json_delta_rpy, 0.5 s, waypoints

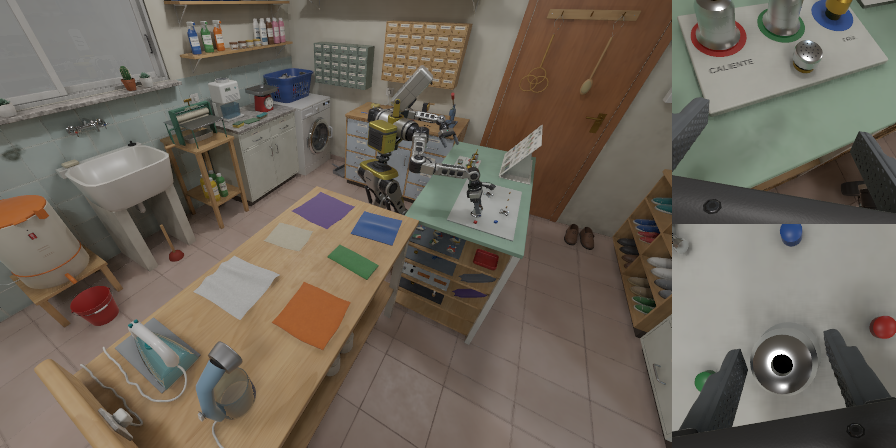R 31 -723 900, 18 -36 -91, -90 -45 0, 60. L 519 -142 952, -11 -77 -63, -99 15 0, 110. Base. Camera -1332 -1322 1797, 44 64 -63, 83 -56 1

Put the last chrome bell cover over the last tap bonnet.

{"right": {"position": {"x": -0.2, "y": 0.2, "z": -4.0}, "rotation": {"roll": -0.1, "pitch": 0.1, "yaw": -0.1}, "grip": 0.50}, "left": {"position": {"x": 0.2, "y": 0.3, "z": -0.1}}}
